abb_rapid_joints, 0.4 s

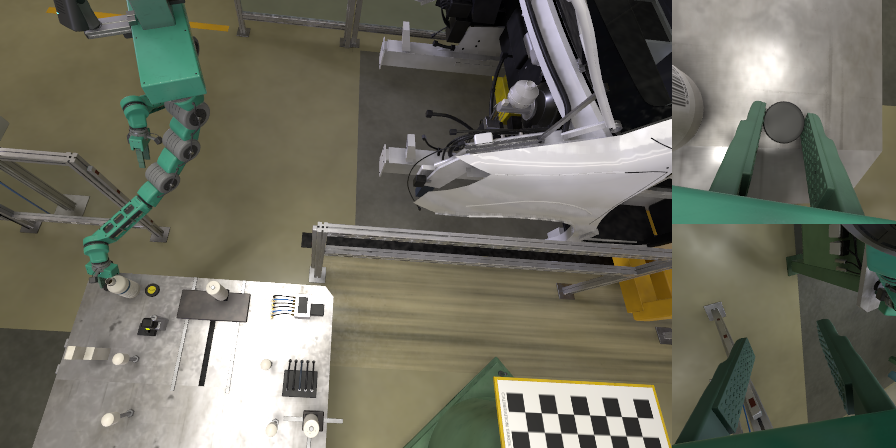R joints -61 -14 54 87 134 123 -147, 266 220 264, 27 38 -89, 21 88 44, 58. L joints 29 32 10 40 -4 -62 -125, 582 634 8, 29 47 -83, 85 -52 0, 33. Torso joints 378. Base. Camera -165 1204 1562, -19 -33 -92, -94 32 8
T_ROB_R: MoveAbsJ [-61.3,-14.4,54.1,87.1,133.8,123.2,-147.3], vmax, fine, tool0;
T_ROB_R: g_MoveTo 58.0;
T_ROB_L: MoveAbsJ [28.9,31.7,9.6,39.7,-3.6,-61.6,-125.3], vmax, fine, tool0;
T_ROB_L: g_MoveTo 32.7;
Set_torso [378.0];
Set_base [0.0,0.0,0.0];

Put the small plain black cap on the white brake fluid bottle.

T_ROB_L: MoveAbsJ [28.9,31.2,10.1,40.2,-3.3,-62.2,-125.3], vmax, fine, tool0;
T_ROB_L: g_MoveTo 20.9;
